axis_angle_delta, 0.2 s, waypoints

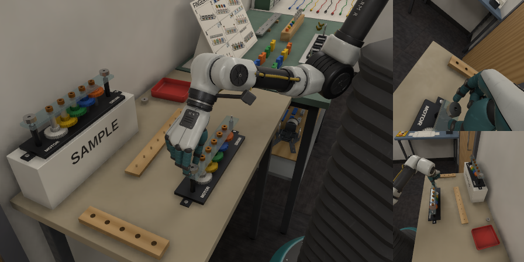R 507 -206 90, 0 -1 -100, 87 50 -1, 18, tips 11 23 125, 19 67 126, 6 45 69, -10 41 62, -22 41 56. Base. Camera 765 300 608, -38 -71 -59, -88 47 0

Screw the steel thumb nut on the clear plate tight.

position: 0.0 0.0 0.0; gripper: 0.8; thumb: -1.4 0.8 0.0; index: 1.2 -0.8 0.0; middle: 0.0 0.0 0.0; ring: 0.0 0.0 0.0; little: 0.0 0.0 0.0
base: 0.0 0.0 0.0
